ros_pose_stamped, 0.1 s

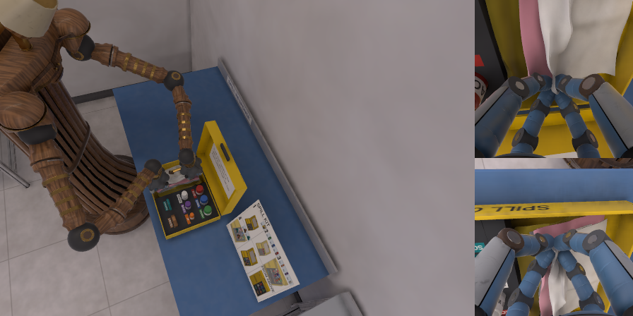R 473 -193 877, -5 10 -99, 30 95 8, 12, tips 0 -12 176, 11 1 176, 1 20 175, -11 0 176. L 658 -91 882, 8 18 -98, -95 31 -3, 2, tips 0 13 180, 13 -3 181, -1 -9 180, -14 -2 180. Base. Camera 793 -830 2392, 6 50 -86, 99 7 11
right_pose: {position: {x: 0.4730, y: -0.1929, z: 0.8767}, orientation: {x: -0.152, y: -0.987, z: -0.045, w: 0.033}}
right_gripper: {position: 0.0125}
right_thumb: {thumb_x: 0.0000, thumb_y: -0.0120, thumb_z: 0.1763}
right_index: {index_x: 0.0114, index_y: 0.0008, index_z: 0.1758}
right_middle: {middle_x: 0.0006, middle_y: 0.0200, middle_z: 0.1753}
right_ring: {ring_x: -0.0107, ring_y: 0.0002, ring_z: 0.1758}
left_pose: {position: {x: 0.6576, y: -0.0909, z: 0.8816}, orientation: {x: -0.586, y: 0.804, z: 0.048, w: 0.087}}
left_gripper: {position: 0.0025}
left_thumb: {thumb_x: 0.0000, thumb_y: 0.0129, thumb_z: 0.1805}
left_index: {index_x: 0.0128, index_y: -0.0026, index_z: 0.1809}
left_middle: {middle_x: -0.0006, middle_y: -0.0091, middle_z: 0.1805}
left_ring: {ring_x: -0.0139, ring_y: -0.0015, ring_z: 0.1805}
base: {forward: 0.0000, left: 0.0000, turn_left: 0.000}

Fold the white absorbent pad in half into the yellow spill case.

right_pose: {position: {x: 0.4771, y: -0.2016, z: 0.8769}, orientation: {x: -0.152, y: -0.987, z: -0.044, w: 0.030}}
right_gripper: {position: 0.0091}
right_thumb: {thumb_x: 0.0000, thumb_y: -0.0103, thumb_z: 0.1756}
right_index: {index_x: 0.0084, index_y: -0.0002, index_z: 0.1742}
right_middle: {middle_x: 0.0002, middle_y: 0.0187, middle_z: 0.1746}
right_ring: {ring_x: -0.0082, ring_y: -0.0002, ring_z: 0.1743}
left_pose: {position: {x: 0.6620, y: -0.1007, z: 0.8816}, orientation: {x: -0.587, y: 0.804, z: 0.043, w: 0.089}}
left_gripper: {position: 0.0000}
left_thumb: {thumb_x: 0.0000, thumb_y: 0.0033, thumb_z: 0.1755}
left_index: {index_x: -0.0015, index_y: -0.0003, index_z: 0.1733}
left_middle: {middle_x: -0.0004, middle_y: 0.0045, middle_z: 0.1724}
left_ring: {ring_x: -0.0001, ring_y: 0.0000, ring_z: 0.1729}
